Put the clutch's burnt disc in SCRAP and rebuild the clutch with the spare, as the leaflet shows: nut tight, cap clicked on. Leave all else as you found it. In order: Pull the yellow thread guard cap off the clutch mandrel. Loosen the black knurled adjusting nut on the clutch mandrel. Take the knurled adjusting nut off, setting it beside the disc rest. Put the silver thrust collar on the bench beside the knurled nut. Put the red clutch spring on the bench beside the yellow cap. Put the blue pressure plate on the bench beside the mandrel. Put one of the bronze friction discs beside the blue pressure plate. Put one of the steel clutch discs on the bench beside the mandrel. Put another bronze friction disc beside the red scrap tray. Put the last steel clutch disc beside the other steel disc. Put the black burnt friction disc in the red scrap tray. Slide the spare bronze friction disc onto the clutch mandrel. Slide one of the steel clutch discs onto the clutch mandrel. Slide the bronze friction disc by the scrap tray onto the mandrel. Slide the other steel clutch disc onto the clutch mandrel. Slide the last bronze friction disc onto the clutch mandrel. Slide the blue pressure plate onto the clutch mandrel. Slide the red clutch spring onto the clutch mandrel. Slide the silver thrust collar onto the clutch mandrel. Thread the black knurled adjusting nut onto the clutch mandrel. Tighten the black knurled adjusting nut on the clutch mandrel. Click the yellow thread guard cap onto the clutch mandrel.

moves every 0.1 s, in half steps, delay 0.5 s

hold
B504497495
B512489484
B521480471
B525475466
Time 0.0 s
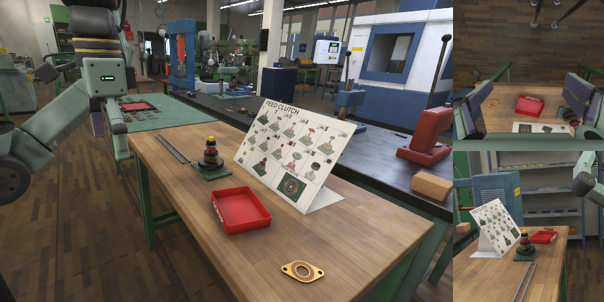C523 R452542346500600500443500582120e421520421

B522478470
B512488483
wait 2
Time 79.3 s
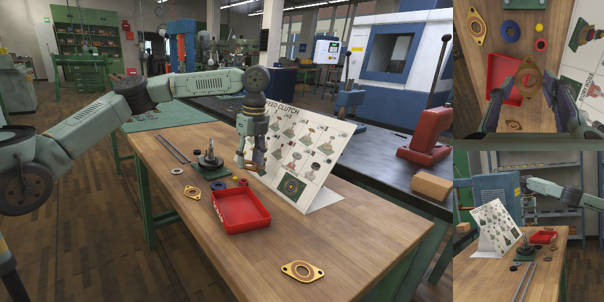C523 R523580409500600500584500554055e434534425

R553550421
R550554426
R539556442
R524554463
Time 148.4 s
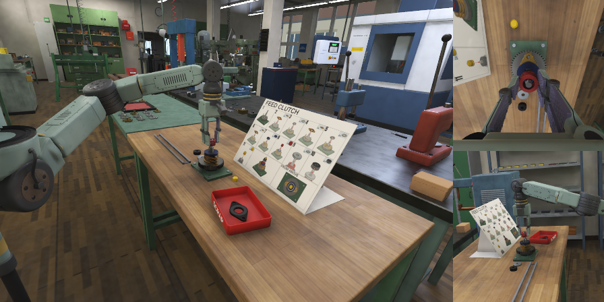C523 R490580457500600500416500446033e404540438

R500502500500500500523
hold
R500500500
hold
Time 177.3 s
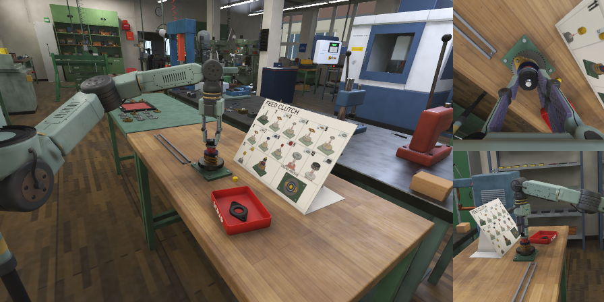C523 R490578457500600500596500471034e404537437

R500500500500616500500e498496499
R500500500500616500500
R500500500500614500500
R500500500500614500500
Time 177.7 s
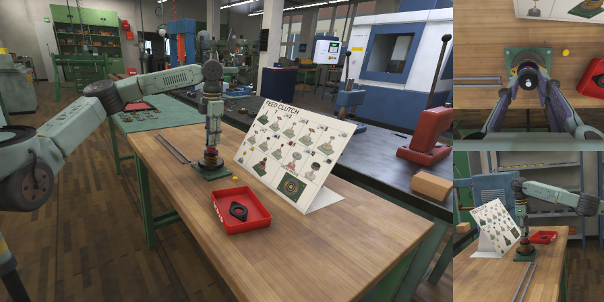C523 R490578457500600500543500410034e404540438

R500500500500614500500e498494499
R500500500500614500500
R500500500500614500500
R500500500500612500500
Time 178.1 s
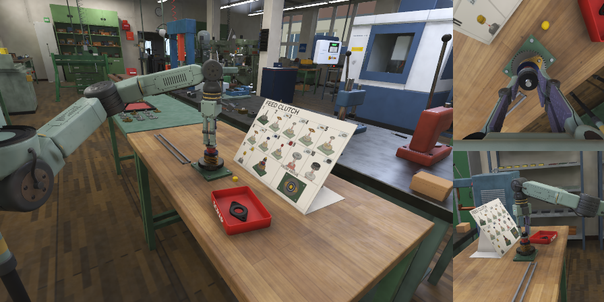C523 R490578457500600500462500408034e404541439

R500500500500616500500e499494498
R500500500500616500500e496484495
R500500500500616500500
R500500500500612500500
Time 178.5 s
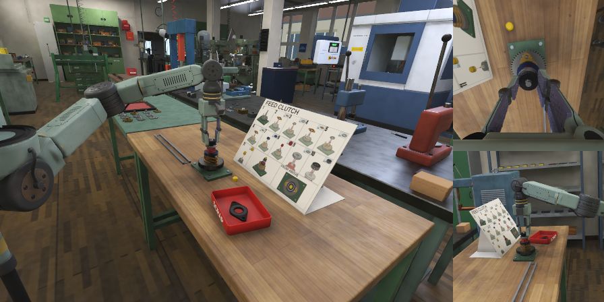C523 R490578457500600500406500466034e405541439

R500500500500606500500
R500500500500568500500
R500500500500528500500
hold
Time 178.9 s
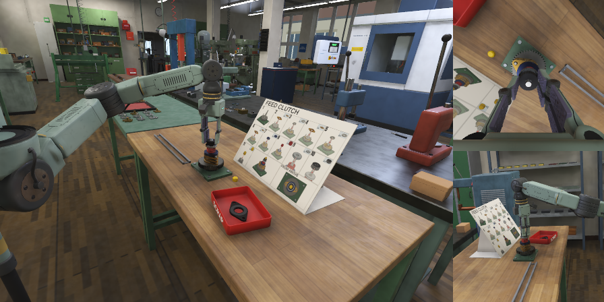C523 R490578457500600500411500546034e404541439

hold
R500500500500484500510
R500500500500462500508
R500500500500430500500
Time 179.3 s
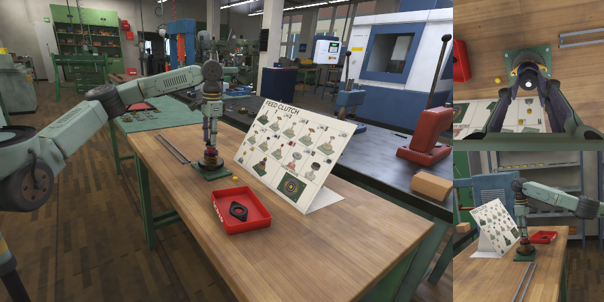C523 R489578457500600500461500592034e405543439

R500500500500402500500
R500500500500390500500
R500500500500384500500
R500498500500386500500
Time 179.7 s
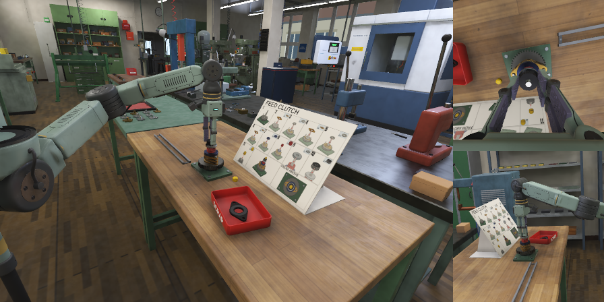C523 R490578457500600500460500591035e405543439

R500500500500384500500
R500500500500384500500
R500500500500388500500
R500500500499388498500
